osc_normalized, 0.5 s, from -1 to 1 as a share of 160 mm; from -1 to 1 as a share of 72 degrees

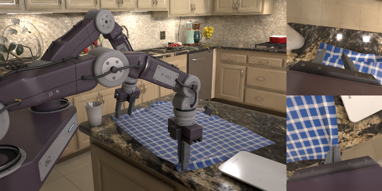R 509 77 21, 0 0 -100, 53 -85 0, 2. L 275 549 18, -21 27 -94, 80 61 -1, 60. Camera 410 -694 480, -3 96 -28, 100 2 -3

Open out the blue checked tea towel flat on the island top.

[-0.001, 0.002, 0.000, 0.000, 0.000, 0.000, 0.92, -0.175, 0.288, -0.004, 0.000, 0.000, 0.000, -0.09]
